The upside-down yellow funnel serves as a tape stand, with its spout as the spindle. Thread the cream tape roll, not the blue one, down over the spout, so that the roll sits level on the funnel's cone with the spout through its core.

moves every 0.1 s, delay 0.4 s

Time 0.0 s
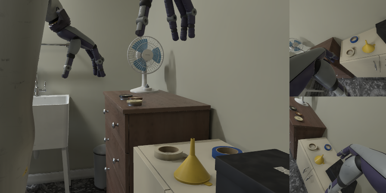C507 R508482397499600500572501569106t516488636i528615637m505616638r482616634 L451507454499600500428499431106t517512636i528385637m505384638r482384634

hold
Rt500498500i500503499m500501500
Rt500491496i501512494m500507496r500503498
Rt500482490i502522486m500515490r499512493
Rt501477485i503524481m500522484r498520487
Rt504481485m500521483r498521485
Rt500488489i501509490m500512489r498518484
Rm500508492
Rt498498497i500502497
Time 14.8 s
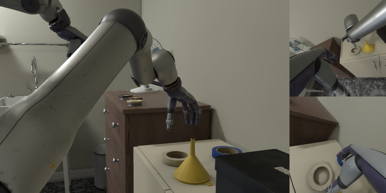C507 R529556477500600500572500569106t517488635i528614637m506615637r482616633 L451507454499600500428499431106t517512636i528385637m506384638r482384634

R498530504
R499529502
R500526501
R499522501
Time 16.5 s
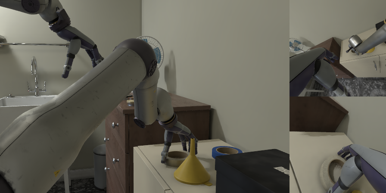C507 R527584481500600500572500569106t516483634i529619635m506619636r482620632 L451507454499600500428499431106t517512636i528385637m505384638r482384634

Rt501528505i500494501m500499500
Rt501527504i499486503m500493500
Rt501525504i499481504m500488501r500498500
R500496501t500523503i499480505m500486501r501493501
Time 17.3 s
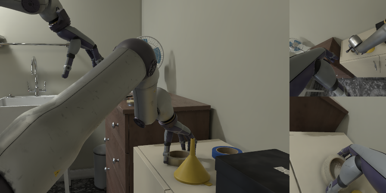C507 R527584481500600500572500569104t516493637i528614637m506614638r483611633 L451507454499600500428499431106t517512636i528385637m506384638r482384634

R501458499
R501456495
R502457489
R504462480
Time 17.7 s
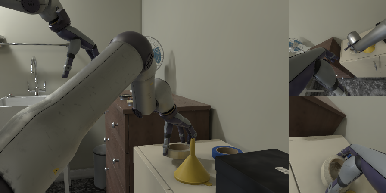C507 R527575481500600501572500569105t516490636i528611638m505612638r483608634 L451507454499600500428499431106t517512636i528385637m506384638r482384634

R507469471499500500500
R509478463
R510488459
R510495458
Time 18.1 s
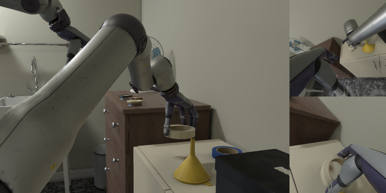C507 R528555476500600501572500569105t516491637i528611638m505612638r483608634 L451507454499600500428499431106t517512636i528385637m505384638r482384634

R508499461
R507500467
R506500476
R503500486
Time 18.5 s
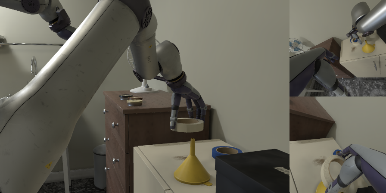C507 R533548459500600500572500569105t516491637i528611638m505612638r483608634 L451507454499600499428499431106t517512636i528385637m506384638r482384634

hold
hold
R500509500
R499518499501500500500
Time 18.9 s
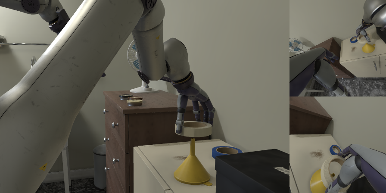C507 R535548449500600500572500569105t516491637i528611638m506612638r483608634 L451507454499600499428499431106t517512636i528385637m506384638r482384634

R499527499
R498532499501500500500
R499533500502500501500
R499529500
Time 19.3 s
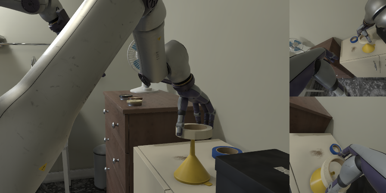C507 R535551448500600500572500569105t516491637i528611638m506612638r483608634 L451507454499600500428499431106t517512636i528385637m505384638r482384634

R500526500
R500522500
R501518499
R500515500
